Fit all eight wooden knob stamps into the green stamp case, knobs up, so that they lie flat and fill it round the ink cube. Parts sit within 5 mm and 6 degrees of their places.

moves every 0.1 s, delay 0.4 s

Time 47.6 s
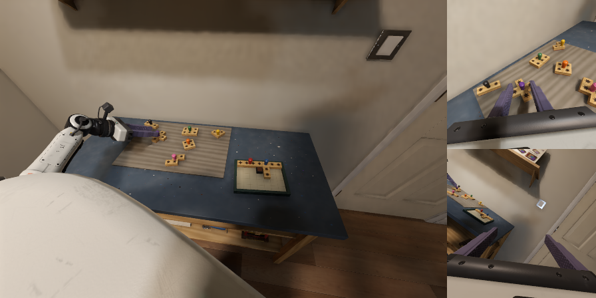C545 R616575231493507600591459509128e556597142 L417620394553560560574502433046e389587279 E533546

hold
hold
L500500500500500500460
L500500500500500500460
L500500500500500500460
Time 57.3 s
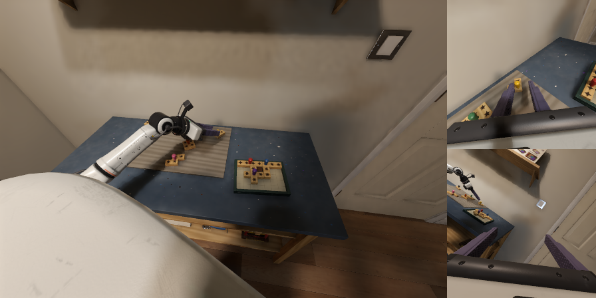C545 R616575231493507600591459509128e556597142 L489616391557559557570501429038e405594295 E533546

L505507506
L509513511
L512516513
L512515513499500501500
L510511510
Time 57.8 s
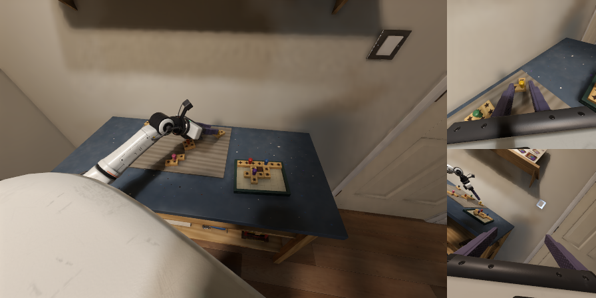C545 R616575231493507600591459509128e556597142 L487616394553559561574502433038e406595294 E533546

L506507506500500500500
L502504502
hold
L500500500
hold
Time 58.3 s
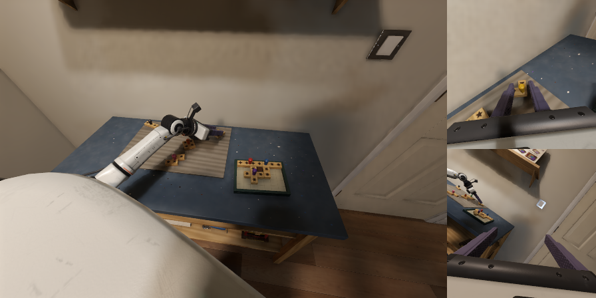C545 R616575231493507600591459509128e556597142 L493623400553560560574502433038e414597299 E533546

L500500500500500500462
hold
hold
hold
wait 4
L500498500
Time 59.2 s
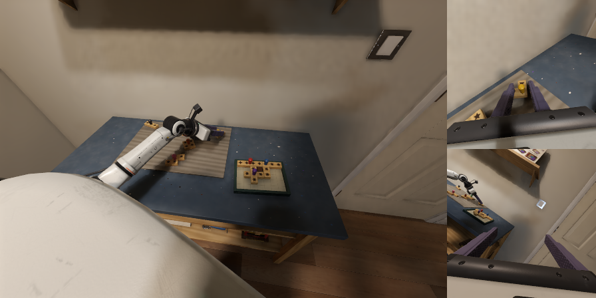C545 R616575231493507600591459509128e556597142 L493624401553560560574502433028e415597299 E533546

L500491500
L499483501
L499477501
L500474501e500496506
L500479500
L500487500
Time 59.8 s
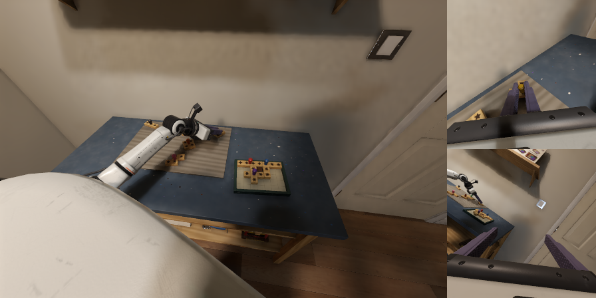C545 R616575231493507600591459509128e556597142 L493624401553560560574502433015e414597299 E533546

L500494500
hold
hold
hold
L500501497500504500500
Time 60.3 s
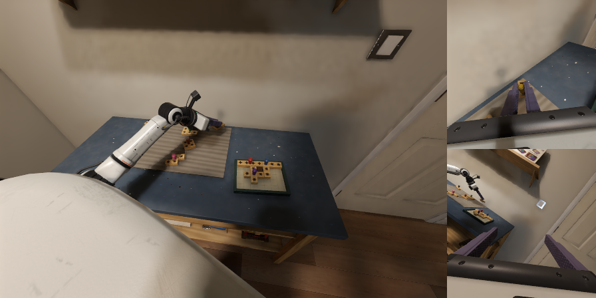C545 R616575231493507600591459509128e556597142 L493611401553560560574502433015e414594302 E533546

L500500494500508500500
L499500492500512500500
L499500490500515500500
L499500489500516500500
L499501489500515500500
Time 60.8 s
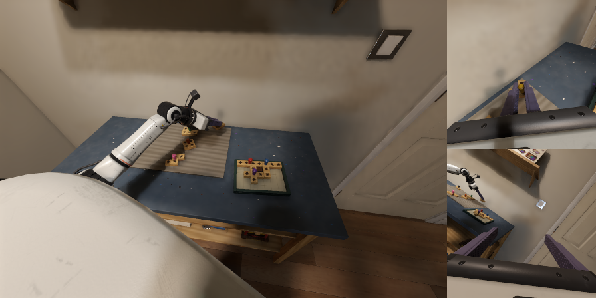C545 R616575231493507600591459509128e556597142 L493611400554560559573502431015e413594302 E533546

L500501490500515500500
L499501490500515500500
L499501489500515500500
L499501490500515500500
L499502490500515500500
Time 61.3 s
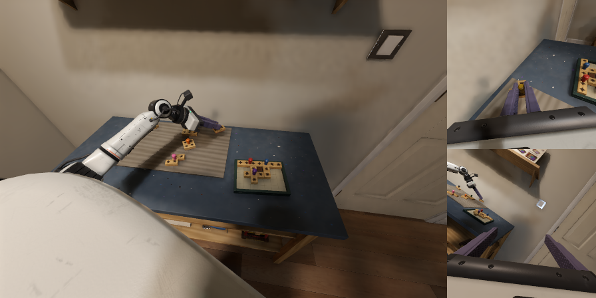C545 R616575231493507600591459509128e556597142 L493611395569560541549502413015e408589304 E533546

L499502490500514500500
L499502491500514500500
L500502491500514500500
L500502490500513500500
L499503491500512501500
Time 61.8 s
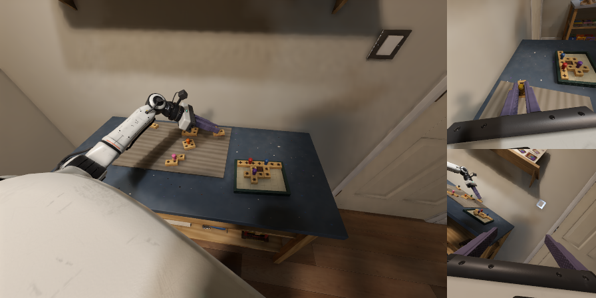C545 R616575231493507600591459509128e556597142 L492612389578559519522502403015e410586308 E533546

L498504491500512501500
L498505492500512500500
L499507492500512500500
L499510493500511500500
L499517495500506501500
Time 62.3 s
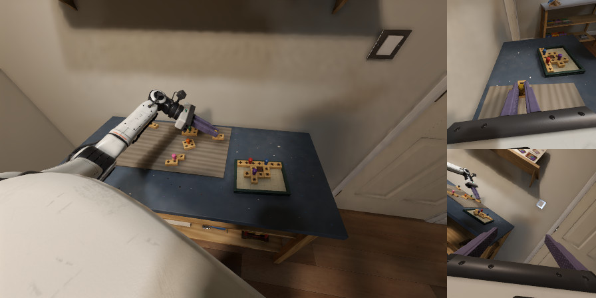C545 R616575231493507600591459509128e556597142 L492613384580559499497502400015e415584314 E533546

L500521498500502501500
L500518500
L500511500
L499505500
hold
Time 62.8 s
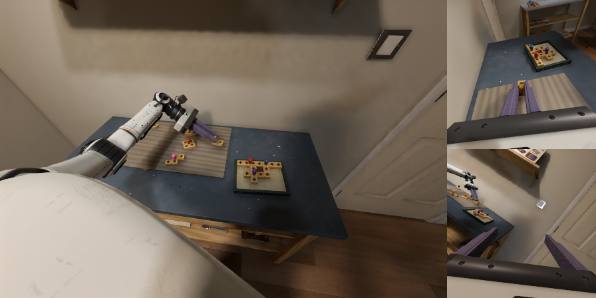C545 R616575231493507600591459509128e556597142 L491619381579559485480502402015e421581318 E533546

hold
hold
L500500500500500500523
hold
hold
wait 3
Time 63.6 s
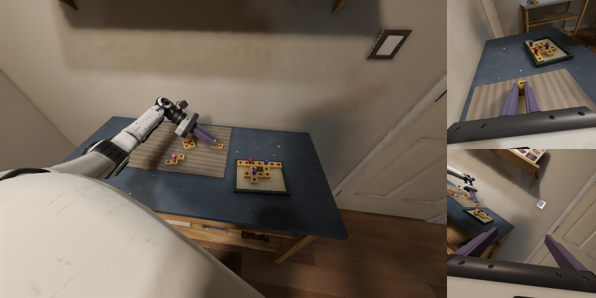C545 R616575231493507600591459509128e556597142 L491624381579560485479502402015e423582318 E533546

L500500500500498500500
L500500501500495500500
L500499501500491500500
L500498501500487500500
L500498501500485500500e480512478
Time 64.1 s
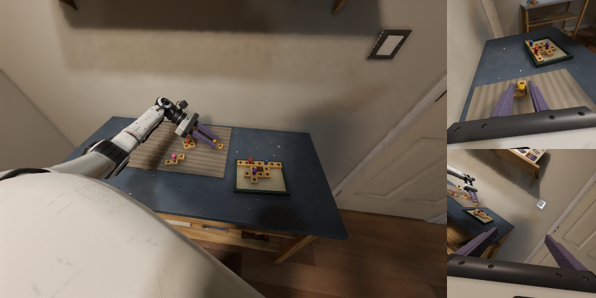C545 R616575231493507600591459509128e556597142 L491624381579560485479502402038e423582318 E533546

L500498501500484499500
L500499501500484499500
L500499502500484500500
L500499502500483500500
L500499501500483500500
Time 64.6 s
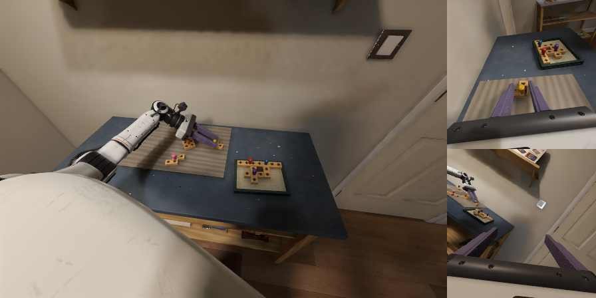C545 R616575231493507600591459509128e556597142 L491624381580560500498502400038e414587310 E533546

L499500501500484499500
L499501501500484499500
L500501502500484500500
L500501501500484500500
L500502500500485499500
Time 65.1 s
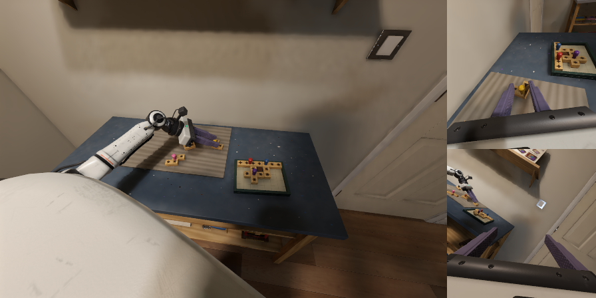C545 R616575231493507600591459509128e556597142 L491623382577560523527502404038e404590299 E533546

L499501501500486499500
L499501501500489500500
L500501501500492500500
L500501501500495500500
hold
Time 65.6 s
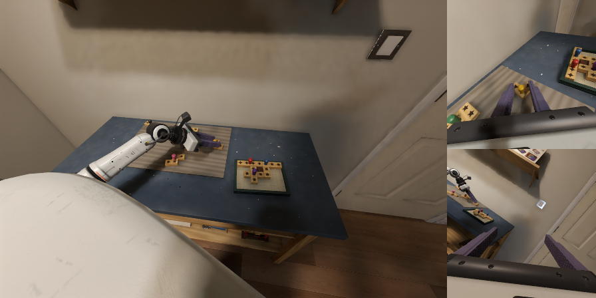C545 R616575231493507600591459509128e556597142 L491624382565559547558502418038e400592291 E533546

hold
L500500500500500500462
hold
hold
hold
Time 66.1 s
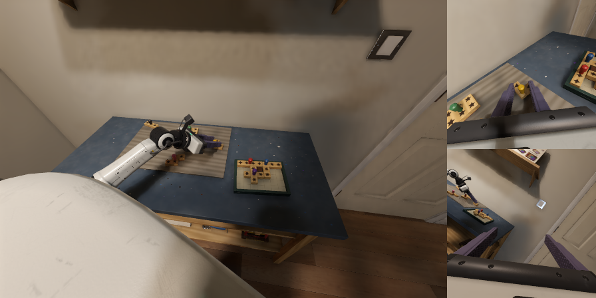C545 R616575231493507600591459509128e556597142 L490624382558559556568502427038e403597287 E533546

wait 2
L500499500
L500492500
L500483500
L500476500
L500474500
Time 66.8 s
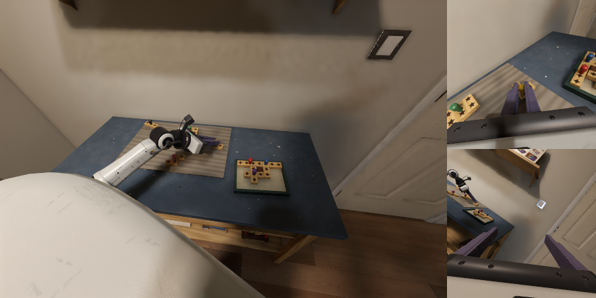C545 R616575231493507600591459509128e556597142 L490624382558559556568502427015e403597287 E533546

L500480500
L500487500
L501494500
hold
hold
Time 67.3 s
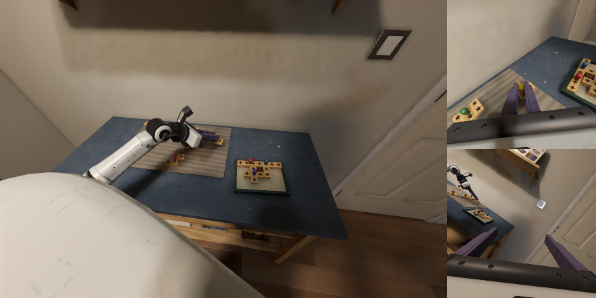C545 R616575231493507600591459509128e556597142 L490616382558559556568502427015e402594290 E533546

hold
L502500497500504500500
L504500495500508500500
L505500493500512500500
L507499491500515500500
L508498490500516500500
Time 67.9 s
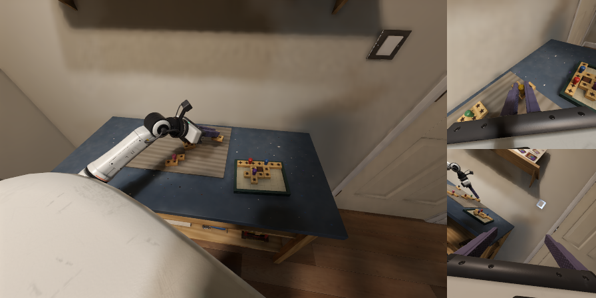C545 R616575231493507600591459509128e556597142 L491611382558559556568502427015e402594291 E533546

L508498489500517500500
L508499489500517500500
L508499490500517500500
L508499489500517500500
L508499489500517500500
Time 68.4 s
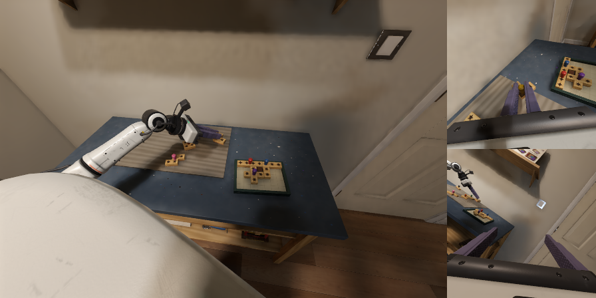C545 R616575231493507600591459509128e556597142 L494611378570559541549502413015e398588295 E533546

L508500489500517500500
L508500489500517500500
L508500489500517500500
L508500489500517500500
L508501489500517500500
